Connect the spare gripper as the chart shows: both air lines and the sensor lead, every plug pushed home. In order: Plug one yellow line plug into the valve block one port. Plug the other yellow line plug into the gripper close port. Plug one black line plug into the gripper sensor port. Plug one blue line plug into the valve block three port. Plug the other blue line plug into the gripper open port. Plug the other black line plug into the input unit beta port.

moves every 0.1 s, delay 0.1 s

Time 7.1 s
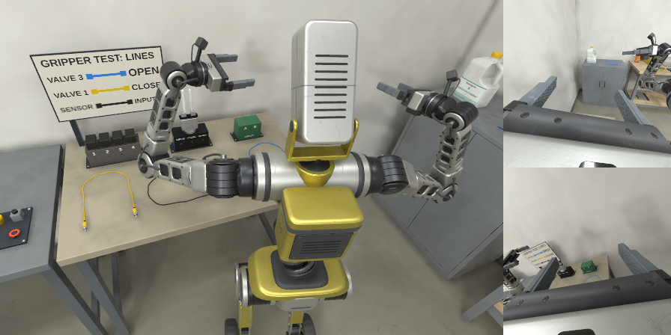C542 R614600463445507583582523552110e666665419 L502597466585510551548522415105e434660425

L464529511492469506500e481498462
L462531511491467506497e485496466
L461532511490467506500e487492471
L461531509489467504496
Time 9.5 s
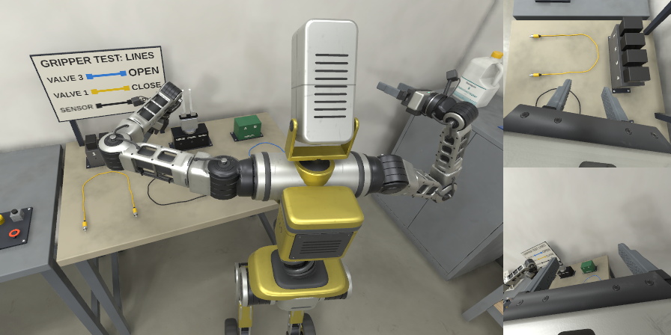C542 R614600462445507583582523553110e666665419 L411672463448583480479510597057e420632405

L474514461503466498500e497501479
L475514461503466499495e497502478
L475514461503465500500
L475514461503465500495
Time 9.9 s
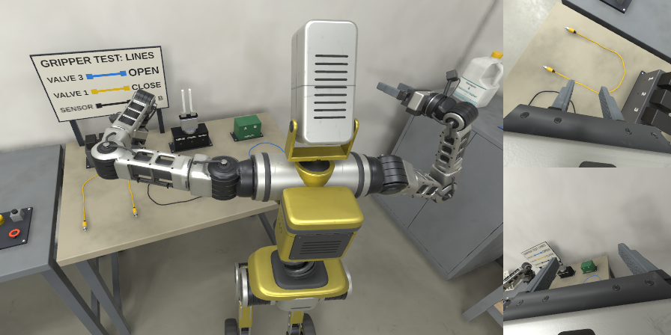C542 R614600462445507583582523552110e666665420 L401678449464585463437507578047e418632396

L475514462503466501500
L476514463503466501495
L476514463503465501500
L475513464503465502493
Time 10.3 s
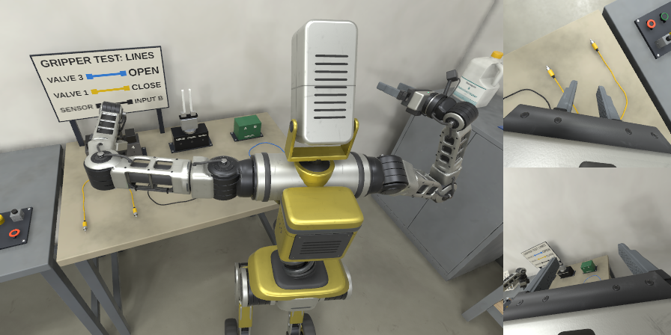C542 R614600462445507583582523553110e666665420 L388685430490587453404504528037e417633387

L475513465502466502500
L476514465502467502500
L481517470502473502500
L488519476501482502500
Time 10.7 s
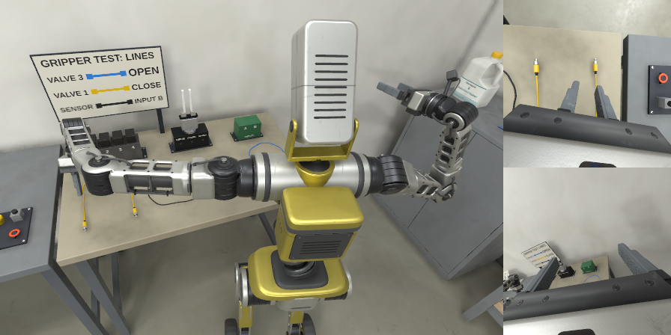C542 R614600462445507583582523553110e666665420 L377691414512589456403501475030e417634384

L495518484500490501500
L500515490
L501510496
hold
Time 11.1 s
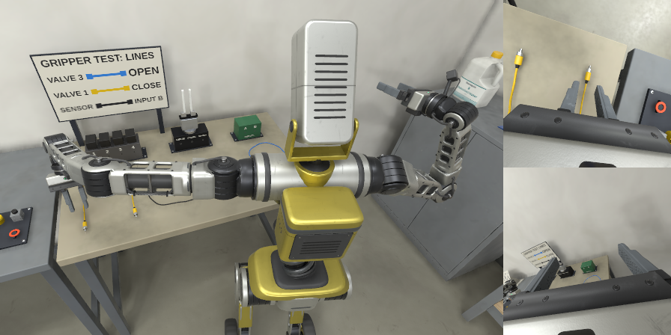C542 R614600462445507583582523553110e666665420 L374698406519590460409500458030e417634382

hold
hold
hold
L501504498
L502509495
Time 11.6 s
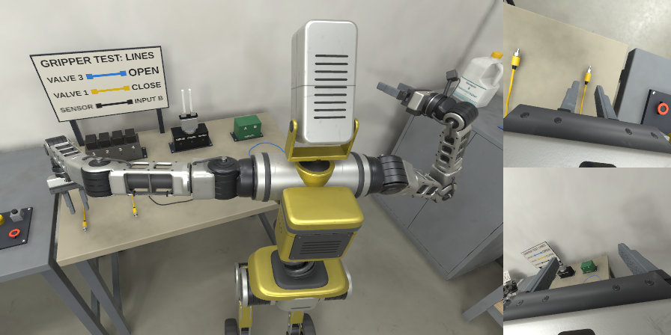C542 R614600462445507583582523552110e666665420 L374700406519590460409500458030e417634382

L503515492
L504520490
L504520491
L504517492
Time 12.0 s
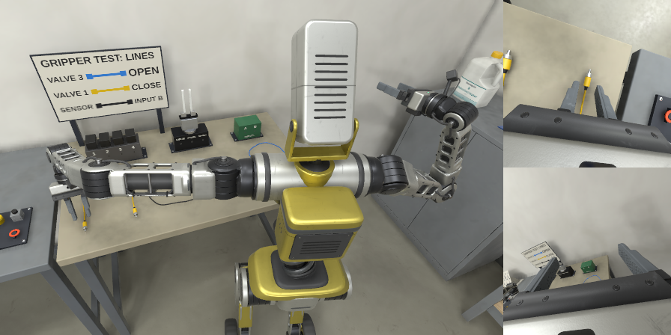C542 R614600462445507583582523552110e666665420 L375706402519590460409500458030e418634380

L502512495
L501508497
L501504499
hold
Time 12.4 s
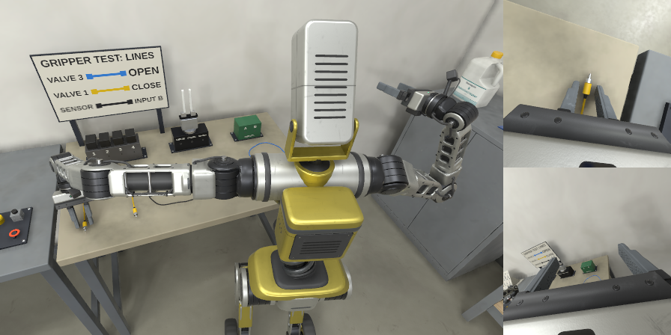C542 R614600462445507583582523552110e666665420 L376711400519590460409500458030e418634380

L501503499500500500470
hold
hold
hold
